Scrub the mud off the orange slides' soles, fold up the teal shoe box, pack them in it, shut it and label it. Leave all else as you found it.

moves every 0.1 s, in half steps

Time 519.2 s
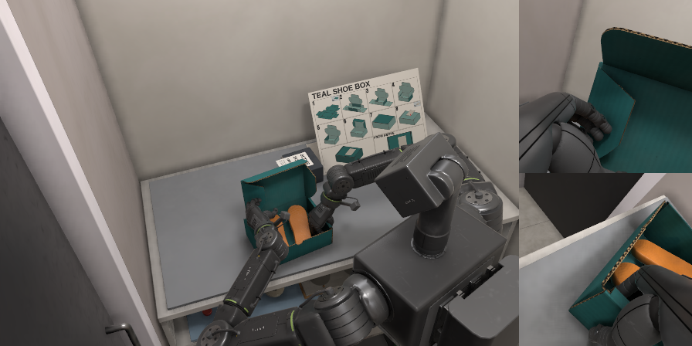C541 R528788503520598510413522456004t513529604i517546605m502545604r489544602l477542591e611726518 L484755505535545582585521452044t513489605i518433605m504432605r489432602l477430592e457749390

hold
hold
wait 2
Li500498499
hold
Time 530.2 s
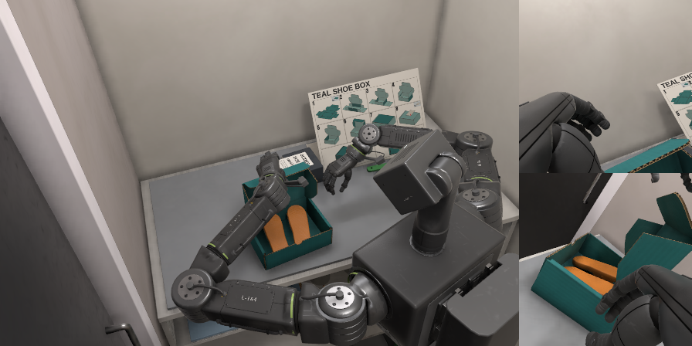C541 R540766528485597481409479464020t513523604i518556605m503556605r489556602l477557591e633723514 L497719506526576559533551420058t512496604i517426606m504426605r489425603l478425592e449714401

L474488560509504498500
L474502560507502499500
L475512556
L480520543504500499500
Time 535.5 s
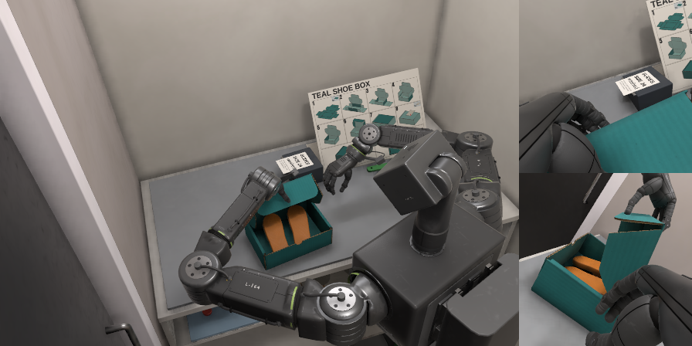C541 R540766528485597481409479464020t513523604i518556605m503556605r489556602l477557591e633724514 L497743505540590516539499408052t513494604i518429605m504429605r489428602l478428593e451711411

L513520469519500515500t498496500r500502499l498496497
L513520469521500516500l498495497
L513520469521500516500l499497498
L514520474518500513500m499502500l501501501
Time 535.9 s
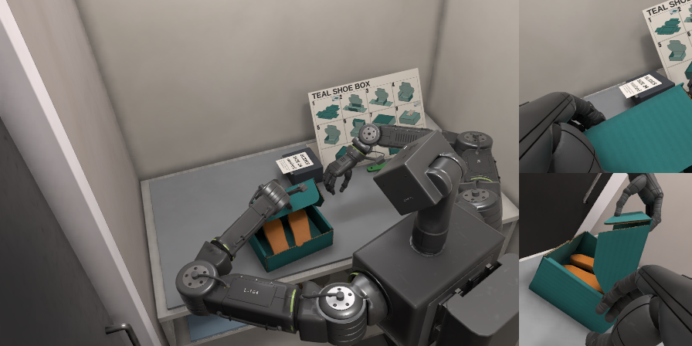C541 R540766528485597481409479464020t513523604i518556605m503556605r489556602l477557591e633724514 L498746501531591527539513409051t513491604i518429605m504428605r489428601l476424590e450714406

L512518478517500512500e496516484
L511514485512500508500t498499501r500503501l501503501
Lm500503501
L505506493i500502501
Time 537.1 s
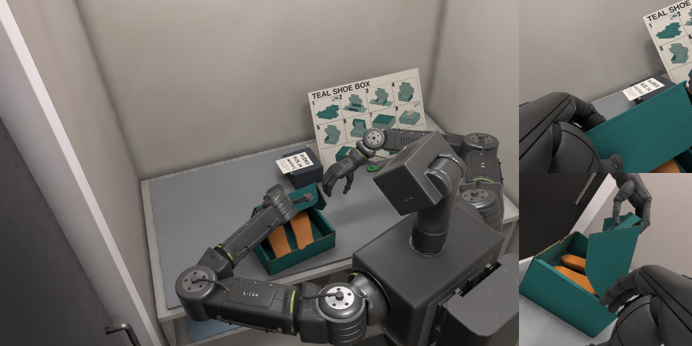C541 R539765524477596483409472469052t513507605i518572606m503571606r489570603l477573592e637724513 L499747499526591533540521411025t513474602i518437605m503435604r489433602l477433591e449716404

R498492450504520531500r500514499l500508498 Lt499504501i500507499m500504500l500501500
R495492450503520530500t500494499 Lt499505501i500504500m500502500
R493494454502518526500l500504499 Lt499505501i500502500m500501500
R492494461501512521500l500502500 Lt499504501i500501500r500501500
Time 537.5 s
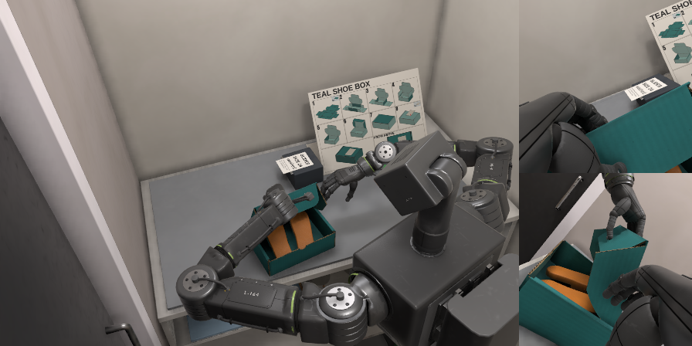C541 R538764517460591488412458478069t513498604i518580606m503580606r489581602l477580589e646725509 L499747500525591534541521411032t513481604i518438605m504436605r489434602l477434591e450716405

R490496468501508513500
R485496475l500501500 Lt499501500i500501500m500501500
R484496480e490496507
R482498484 Lt499500500
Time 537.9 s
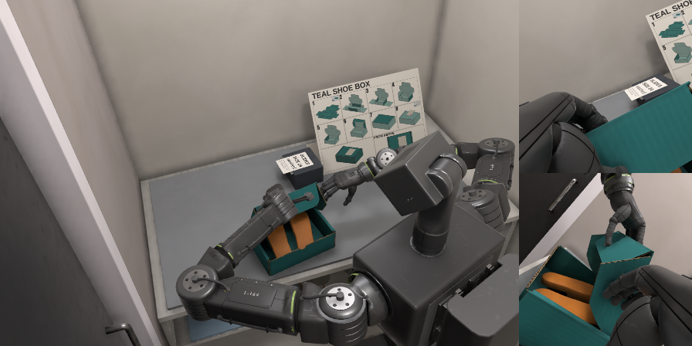C541 R536763513456589490413455480070t513498604i518580606m503580606r489581602l477581589e647726508 L499747500525591533541521411035t513484604i518437605m504436605r489435602l477434591e450716405

R485498487 Li499500500
R488500490 L500500500m499500500
R493498493 Lt499500500
Ri500501499
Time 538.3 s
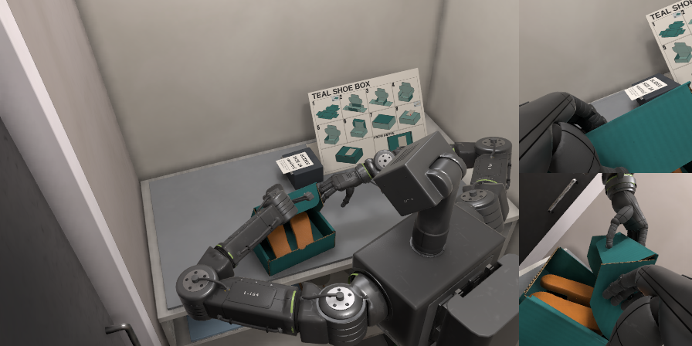C541 R534763512456589490413455480069t513498604i518580606m503580606r489581602l477582589e645725509 L499747500525591533541521411036t513485604i517437605m503436605r489435602l477434591e450716405

hold
Ri500501500
hold
Lm501501500
hold
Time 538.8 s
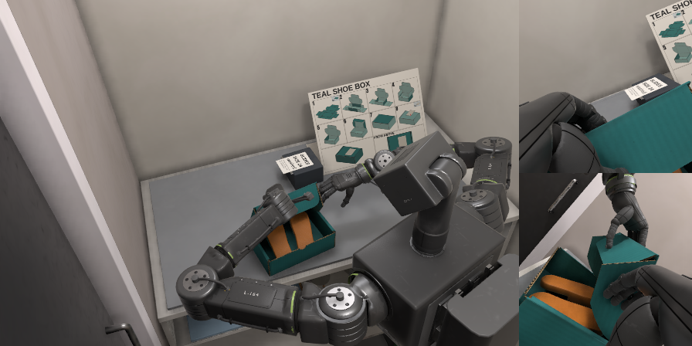C541 R534763512456589489413455480070t513498604i518581606m503580606r489581602l477582589e645725509 L499747500525591533541521411037t513486604i517437605m503436605r489435602l477434591e450716405

L502502496503500500500
R499502496 L503504494504500502500
R500504494 L505508490508500503500
R500506494 L505510487513500505500
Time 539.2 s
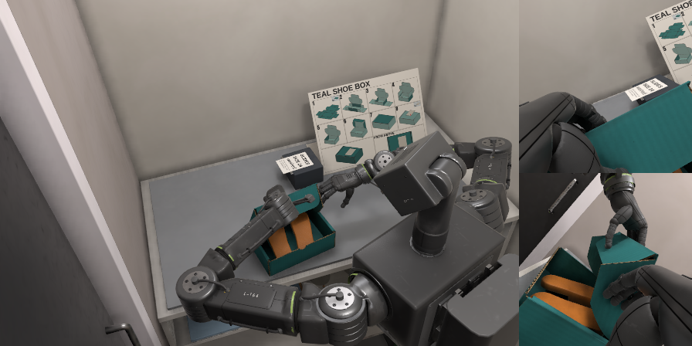C541 R534764511456589489413455480070t513498604i518581606m504580606r489581602l477582589e645725509 L499748499524590536541524412037t513486604i517437605m504436605r489435602l477434591e450717404

R502508493 L506512486514500506500
R502510493 L506512483515500508500
R502510493m500501499 L508512482515500508500
R503510492 L509514481517500506500
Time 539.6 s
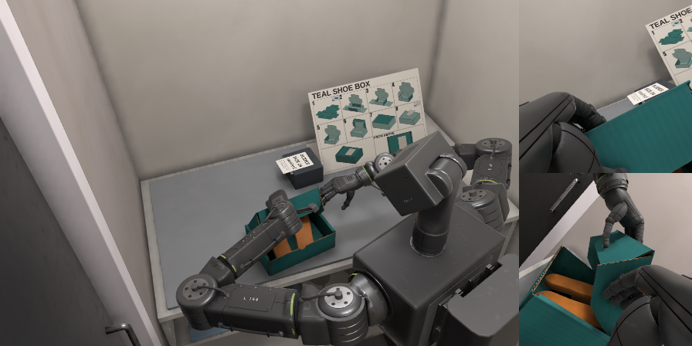C541 R534766511456589489413455480070t513498604i518581606m504580605r489581602l477582589e645726509 L500750497521588543540533414037t513486604i517436605m504435605r489434602l477434591e449721402

R503510492 L511516482517500506500
R503512492 L509518481517500506500
R503512492m499502500 L509518481515500508500
R503512492 L508516482514500506500
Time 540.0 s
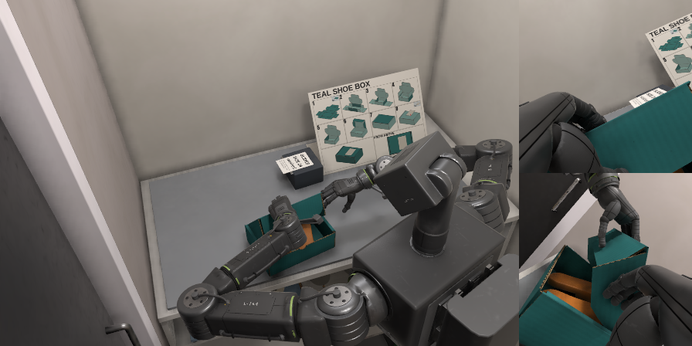C541 R535768510456589489413455480070t513498604i518581606m503580605r489581602l477582589e646727508 L502752494517585551539541418038t513486604i517436605m504435605r489434602l477434591e449725399

R503512492 L508516485514500506500
R502512493m500502500 L506514486513500505500
R500510494 L505512487513500505500
R500508494 L506510489510502505500
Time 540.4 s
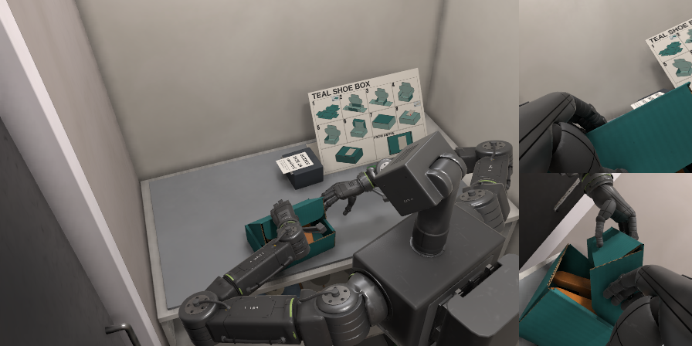C541 R535770509456589489413455480070t513498604i518581606m503581605r489581602l477582589e646727508 L502754492514581556537548421039t513487605i517436605m504435605r489434602l477434591e450729396

R499506496 L503508492
L503504494504500502500
hold
hold
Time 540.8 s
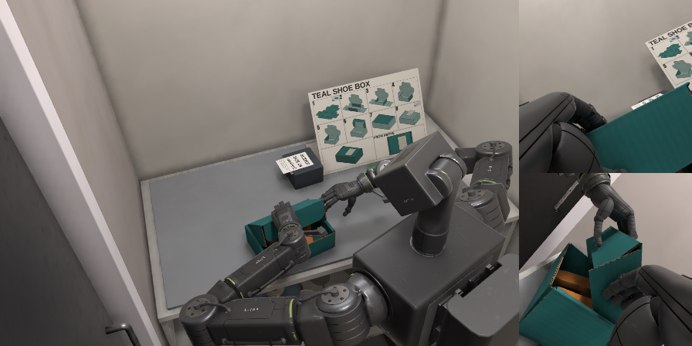C541 R535770509456589489413455480070t513498604i518581606m503581605r489581602l477582589e646728508 L503755492514580558537550422039t512487605i517436605m504435605r489434602l477434591e450731395

Rm500502501
hold
L500502497
R500502497 L502504496503500500500
R502504496m500501499 L503508494504500502500e502504496
R503506497 L503512492508500503500
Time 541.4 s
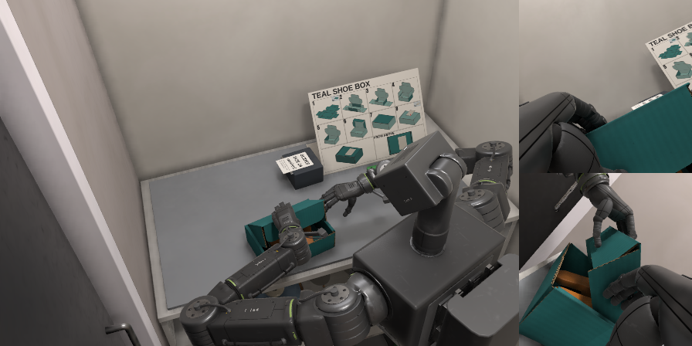C541 R535771508456589489413455480070t513498604i518581606m503581606r489581602l477582589e646728508 L503756491513579559536552423039t512487605i517436605m504435605r489434602l477434591e450732395

R503504497 L505514490511500506500
R507502499 L505518487513500505500
R510496502 L506518486514500506500
R514492503 L506522486514500506500
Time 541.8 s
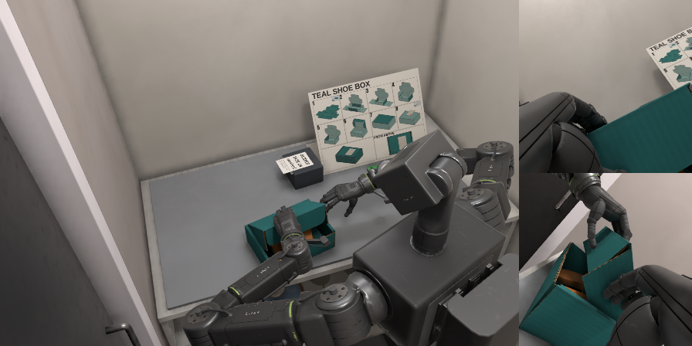C541 R537771509456589489413455480071t513498604i518581606m503582605r489581602l477582589e647728507 L504758490511575565535558426039t512487605i517436605m504435605r489434602l477434591e451735393

R518490505m500499500 L506522486514500506500
R522488507 L506524486514500506500
R524486508 L506524489514500506500
R526482511 L506524489511500506500
